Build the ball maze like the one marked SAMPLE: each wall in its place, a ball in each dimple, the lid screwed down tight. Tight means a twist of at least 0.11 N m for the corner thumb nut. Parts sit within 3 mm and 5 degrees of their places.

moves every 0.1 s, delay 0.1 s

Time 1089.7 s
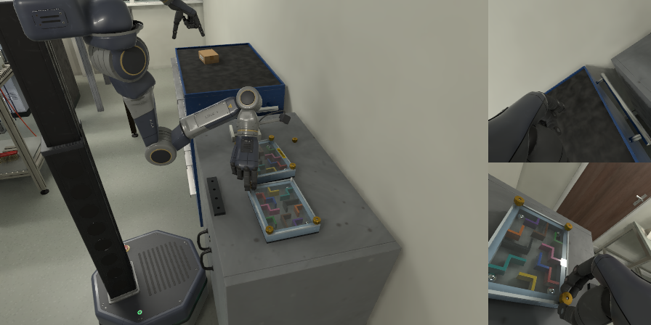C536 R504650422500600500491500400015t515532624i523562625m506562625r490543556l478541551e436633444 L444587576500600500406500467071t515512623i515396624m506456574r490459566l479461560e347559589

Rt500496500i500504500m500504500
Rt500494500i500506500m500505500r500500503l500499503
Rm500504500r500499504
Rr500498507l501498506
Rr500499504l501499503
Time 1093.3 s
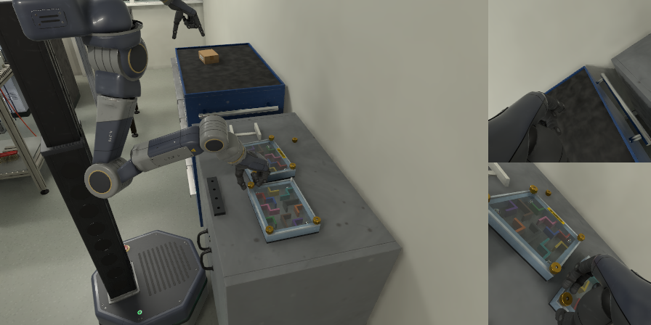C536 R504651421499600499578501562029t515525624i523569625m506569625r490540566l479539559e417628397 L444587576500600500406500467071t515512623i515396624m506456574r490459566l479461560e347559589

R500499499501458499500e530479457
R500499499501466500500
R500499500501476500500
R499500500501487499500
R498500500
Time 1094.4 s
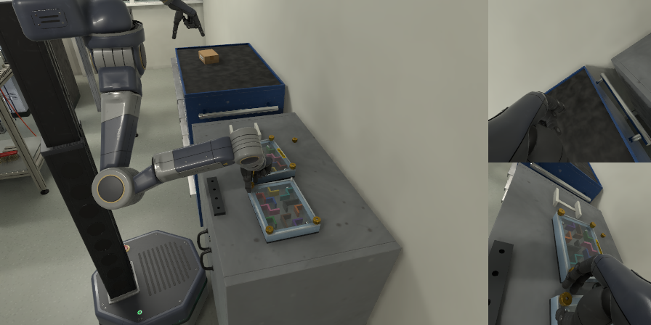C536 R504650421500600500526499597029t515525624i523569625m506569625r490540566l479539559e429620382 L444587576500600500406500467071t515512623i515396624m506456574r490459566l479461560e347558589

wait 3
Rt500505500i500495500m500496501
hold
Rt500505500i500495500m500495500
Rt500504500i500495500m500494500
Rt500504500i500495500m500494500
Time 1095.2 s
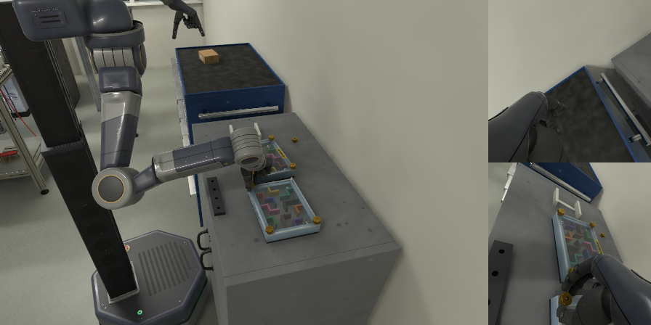C536 R504650421500600500526499597020t515530624i523564625m506565626r490540566l479539559e429620382 L444587576500600500406500467071t515512623i515396624m506456574r490459566l479461560e347558589

Rt500504500i500495500m500495500
Rt500501500i500499500m500499500
Rt501513496i499494498m499494497r500500499l500500499
Rt502525490i498488495m499488494r500500497l500500497
Rt504532485i497484493m499485492
Rr500500497l501500497
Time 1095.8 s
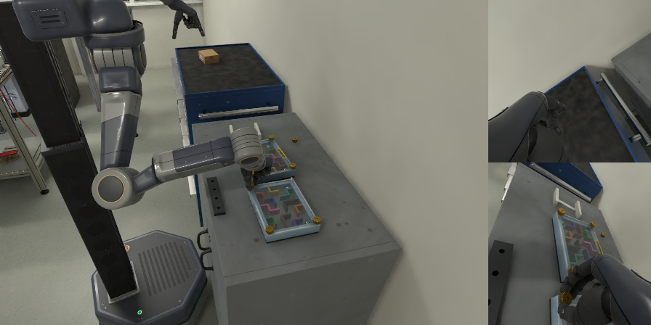C536 R504650421500600500526500597010t515534624i524560625m506559625r490540563l479539557e429620382 L444587576500600500406500467071t515512623i515396624m506456574r490459566l479461560e347558589

Ri497484494m500485493r500500497l501501498
Ri497483493l501501498
Rr500500497l500500498
hold
Ri497484494r500501497l500500498
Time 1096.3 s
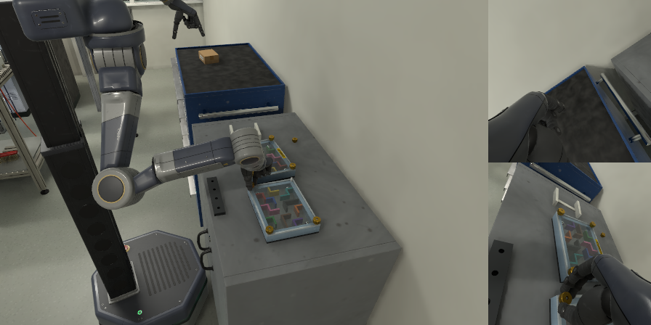C536 R504650421500600501526499597011t515534624i523560625m508559625r490540559l479540553e429620382 L445587576500600500406500467071t515512623i515396624m506456574r490459566l479461560e347558589

hold
R498499501
Rr499501499l500501499
hold
hold
Rt504531486r500501499l500501499
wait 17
R498499500499504500500
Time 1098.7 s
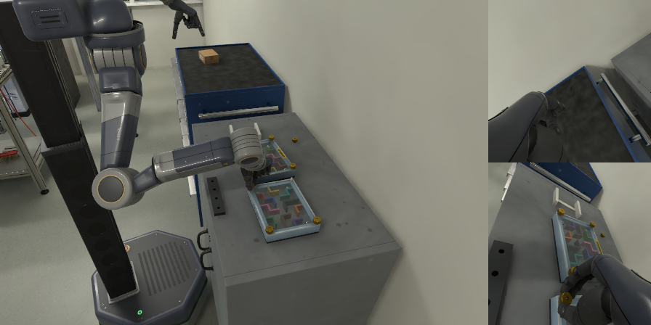C536 R504650421500600501526499597011t515533624i523559625m508559625r490542556l478542551e428620382 L445587576500600500406500467071t515512623i515396624m506456574r490459566l479461560e347558589

R498499500499509500500
R498499500500515500500
R498499500500519500500
R498499500500520500500
R498499500500520500500
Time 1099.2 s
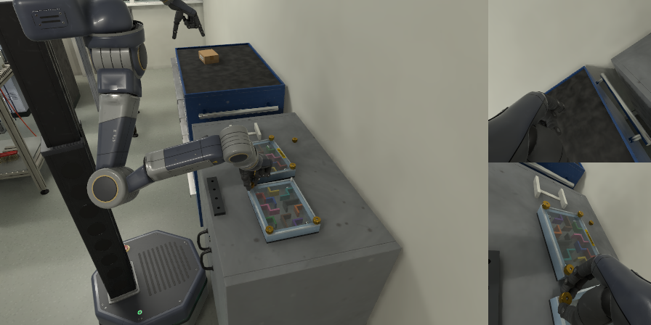C536 R504650421500600500552500585011t515533624i523559625m508559625r490542556l478542551e422624389 L445587576500600500406500467071t515512623i515396624m506456574r490459566l479461560e347558589

R498499500500520500500e487512524
R498499500500521500500t505531486i498485494m497484492r500501500
R498499501500521501500
R499499501500520501500
R499499501500520500500m501489494
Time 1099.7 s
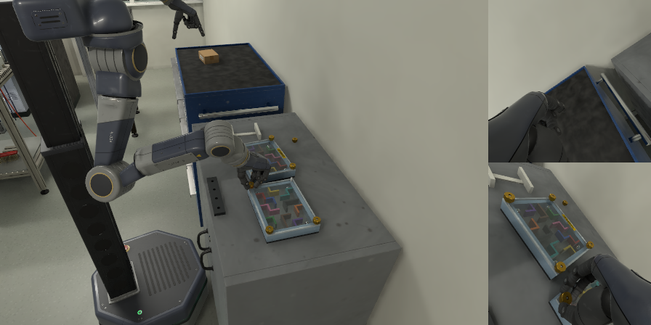C536 R504650421500600500580500560008t515534624i524559625m503556624r490543556l478542551e415629402 L444587576500600500406500467071t515512623i515396624m506456574r490459566l479461560e347558589

R499499501500521499500
R499499501500521500500
R499499501500520500500
R499499501500520500500
R499499500500520500500i496484493
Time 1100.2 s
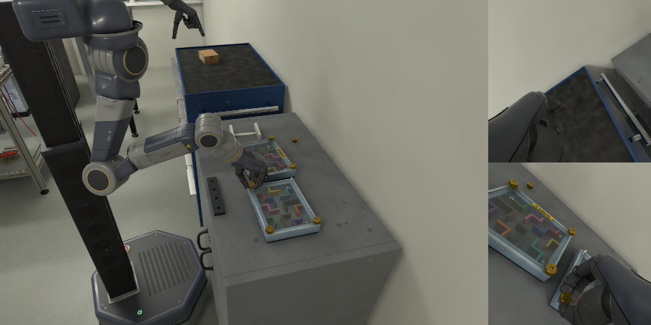C536 R504650421500600500597500525008t515534624i525560625m505557624r490543556l478542551e409630408 L444587576500600500406500467071t515512623i515396624m506456574r490459566l479461560e347558589

R499499501500520500500
R499499501500520500500
R499499500500516500500
R499499500500512500500
hold
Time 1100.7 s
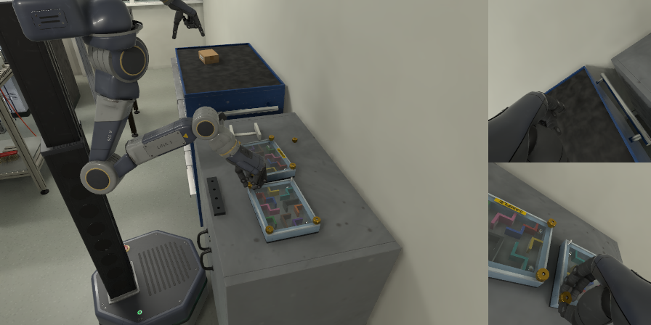C536 R504650421500600500600500495009t515535624i524560625m505557624r490543556l478542551e408630409 L444587576500600500406500467071t515512623i515396624m506456574r490459566l479461560e347558589

hold
Ri497482493m501489495
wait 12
Rt503530487i495481492m499489495
hold
hold
hold
hold
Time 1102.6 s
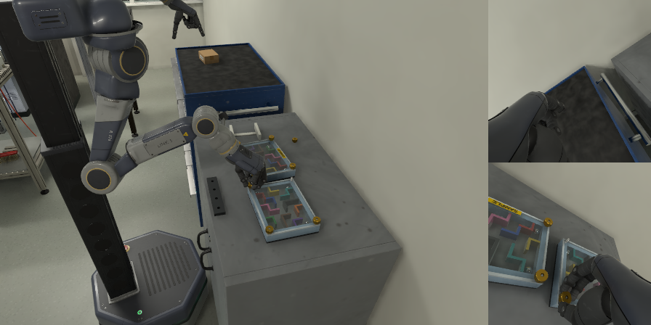C536 R504650421500600500600500492010t515534624i525561626m505557625r490543556l478542551e408630409 L444587576500600500406500467071t515512623i515396624m506456574r490459566l479461560e347559589

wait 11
Rt501517494i498489496m500494497
Rt500502500i500499500m500499500
Rt500499500i500501500m500501500
Rt500498500i500503500m500503500
Rt500497500i500504500m500504500
Rt500494500i500507500m500508500r500499502l500499501
Rt500493500i499506500m501510500r500497503l500498504
Ri499503500r500498506l501497504
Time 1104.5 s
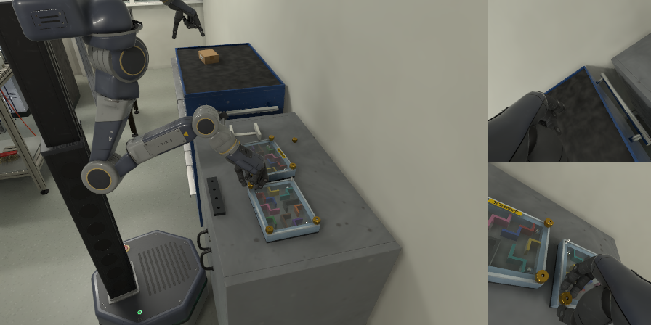C536 R504650422500600500600500492022t515528624i525567626m505564625r490542557l478541552e408630409 L444587576500600500406500467071t515512623i515396624m506456574r490459566l479461560e347559589

Rm501503500r500500504l501499505
Rr500500503
Rr500500502l500500503
Rm500499500r500500502
Rr500500502l500500502
Rr500500502
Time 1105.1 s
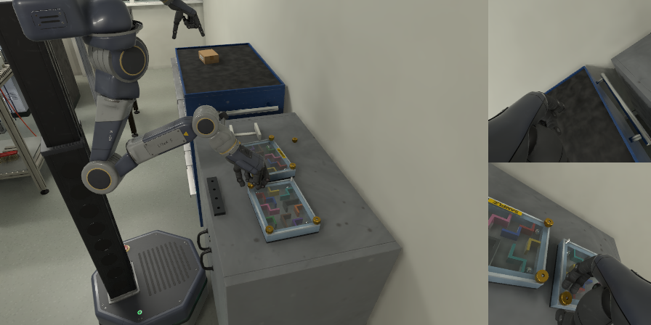C536 R504650422500600500600500492029t515524624i524569626m506569625r490541565l479539559e408630409 L444587576500600500406500467071t515512623i515396624m506456574r490459566l479461560e347559589

hold
Rr500500501
hold
R500500499
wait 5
R499500499500495500500
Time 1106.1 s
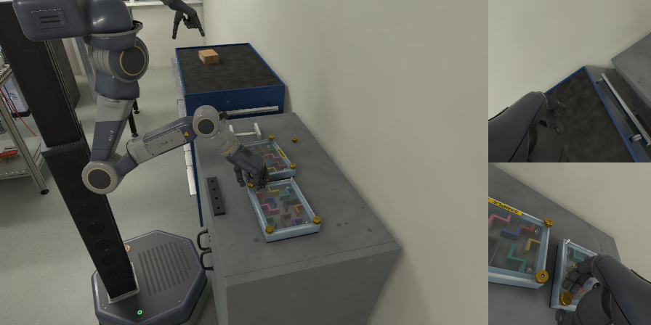C536 R504650422500600500600500492029t515524624i524569626m506569625r490541566l479539559e408630409 L444587576500600500406500467071t515512623i515396624m506456574r490459566l479461560e347559589

R499500499500487500500
R500500499500473500500e503499494
R500500498500460500500
R499500499501457500500e519504497
R499500499501459500500e522500485
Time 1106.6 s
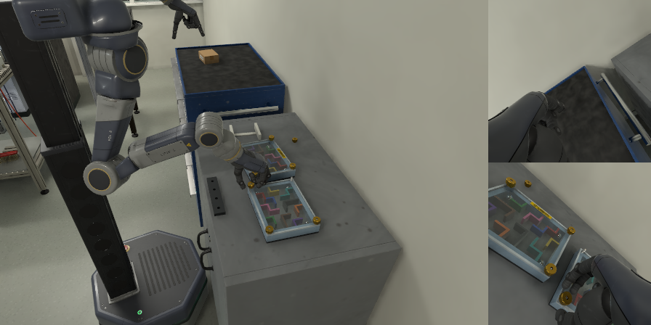C536 R504650421499600500589501545029t515524624i524569626m506569625r490541566l479539559e413631408 L444587576500600500406500467071t515512623i515396624m506456574r490459566l479461560e347559589

R499500499501460500500e522491465
R500499499500461499500e523484454
R500498499500468499500e521484462
R500499499501478499500
R500500500501489500500
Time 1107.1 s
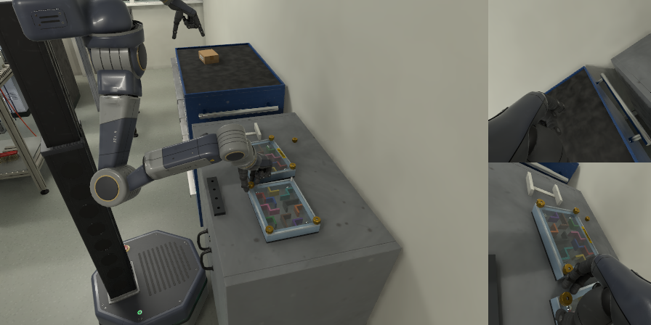C536 R504650421500600499548500588029t515524624i524569626m506569625r490541566l479539559e422625391 L444587576500600500406500467071t515512623i515396624m506456574r490459566l479461560e347559589

R499500500
R498499500500500500500
hold
R499500499
hold
hold
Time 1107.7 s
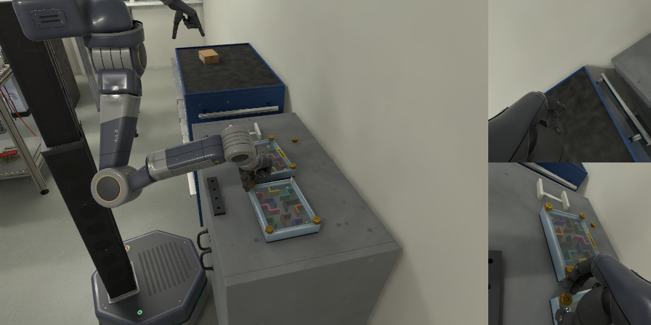C536 R504650421500600500543500590029t515524624i524569626m506569625r490541566l479539559e425624388 L444587576500600500406500467071t515512623i515396624m506456574r490459566l479461560e347558589

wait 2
Rt500503500i500495500m500497500
Rt500505500i500494500m500496500
Rt500505500i500493500m500496500
Rt500505500i500493499m500496500
Rt500504500i500494499m500496500
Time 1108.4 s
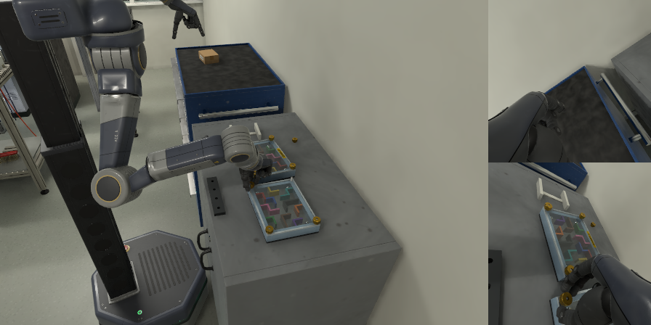C536 R504650421500600500543500590019t515529624i524562626m506564625r490541566l479539559e425624388 L444587576500600500406500467071t515512623i515396624m506456574r490459566l479461560e347558589

Rt500504500i500499500m500496500
Rt499500500m500495500
Rm500495500
Rt501511497i499493498m500496498
Rt502522493i498489496m500492496r500500497l500500497
Rt503524491i498488496m500491495l501500497
Rr500500497
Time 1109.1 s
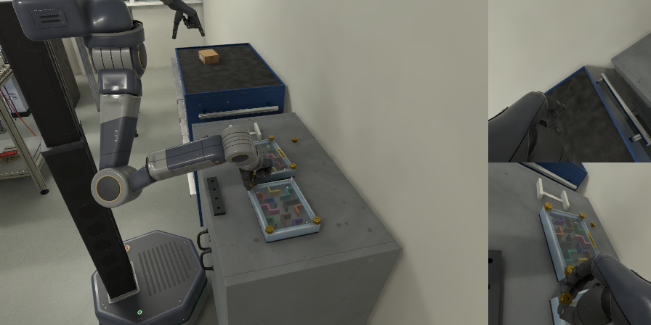C536 R504650421500600500543500590011t515533624i524559625m506560625r490541563l479539557e424624389 L444587576500600500406500467071t515512623i515396624m506456574r490459566l479461560e347558589

Ri497487496m499489495r500500497l501501498
Rt502523491i497487495l500500498
Rm499488494r500500497l500500498
Rt502524491i497487495r500500497l500500498
hold
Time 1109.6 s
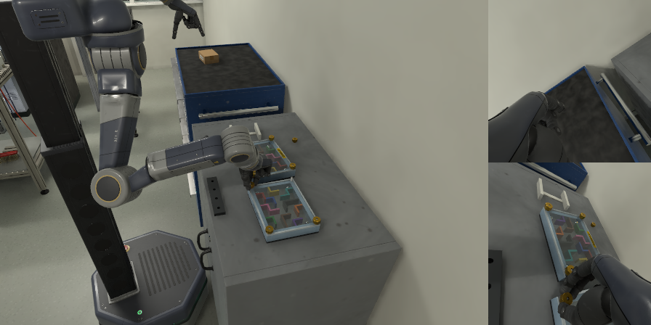C536 R504650422500600500543500590010t515534624i524558625m505559625r490541559l479540554e425624389 L444587576500600500406500467071t515512623i515396624m506456574r490459566l479461560e347558589

Rt503525490i497487495r500501498l500501498
Rt503528488i497486494m500488494l500501498
Rt503531486i497484493m500486493r499501498
Rl500501499
Rr499501499
Ri496485494r500502499
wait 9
R500499499500506500500
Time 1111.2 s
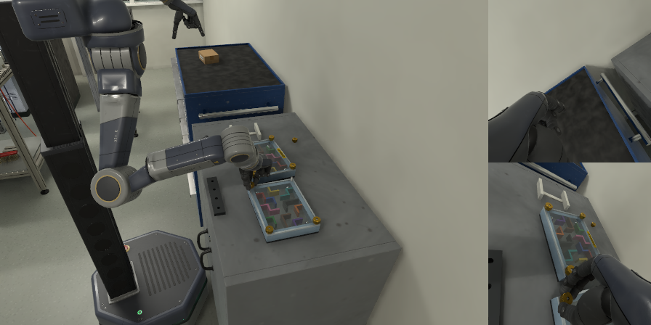C536 R504650421500600500543500590009t515534624i524558625m505559625r490543556l478542551e425624389 L444587576500600500406500467071t515512623i515396624m506456574r490459566l479461560e347558589

R500499499500512500500
R500499500500510499500
hold
hold
hold
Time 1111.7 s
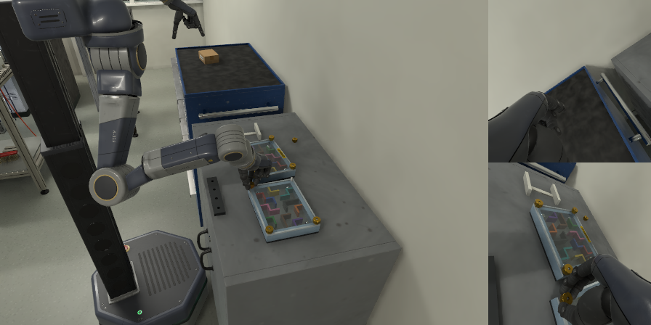C536 R504650422500600500553500585009t515534624i524558625m505560625r490543556l478542551e422626392 L444587576500600500406500467071t515512623i515396624m506456574r490459566l479461560e347558589

R500499499
hold
hold
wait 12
R499500499500506500500
R499500499500512500500
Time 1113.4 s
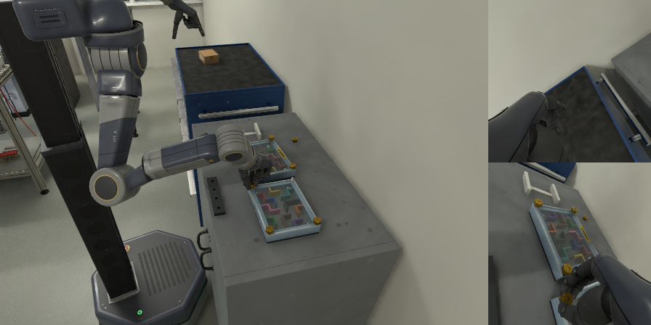C536 R504650421500600500553500585009t515534624i524558625m505560625r490543556l478542551e422626392 L444587576500600500406500467071t515512623i515396624m506456574r490459566l479461560e347558589

R499499499500509500500
hold
R499500499500501500500t503529487i496484493m500484492
hold
hold
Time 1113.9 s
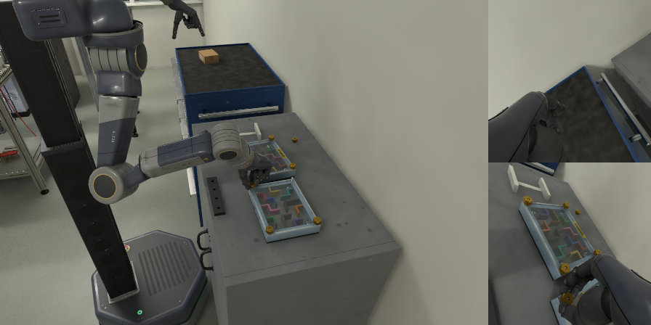C536 R504650422500600500563500578009t514535624i524558625m506560625r490543556l478542551e419627396 L444587576500600500406500467071t515512623i515396624m506456574r490459566l479461560e347558589

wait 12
Rt505529487
hold
hold
hold
hold
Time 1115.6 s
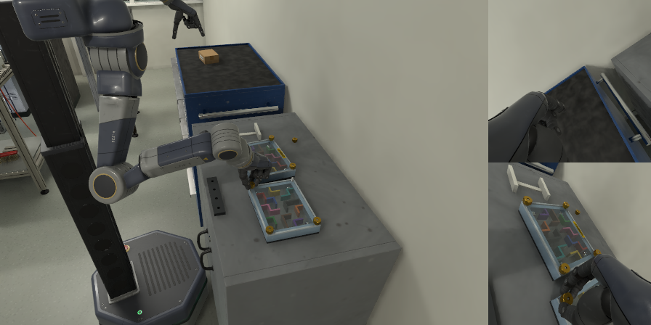C536 R504650421500600500563500578010t515534624i524558625m506561625r490543556l478542551e419627396 L444587576500600500406500467071t515512623i515396624m506456574r490459566l479461560e347558589

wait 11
Rt502515495i499492497m500491496
Rt500501500i500499500m500499500
Rt500499500i500501500m500501500
Rt500497500i499502500m500502500
Rt500497499i499503499m500503499
Rt500495500i500506500m500505500r500499502l500499501
Ri500506500m500505500r500500504l500499503
Ri500504500m500503500r500499504l500499503
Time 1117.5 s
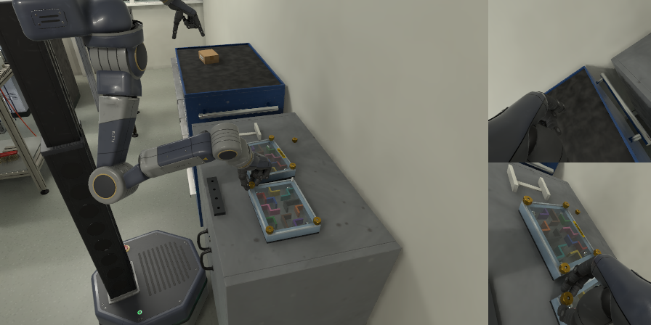C536 R504650421500600500563500578021t515529624i524565625m506566625r490543557l478541552e419627396 L444587576500600500406500467071t515512623i515396624m506456574r490459566l479461560e347558589

Ri500501500m500499500r500497504l501499506
Rr500497504
Ri500499500r500499505l501499504
Rl500500502
Rr500500502l500500501
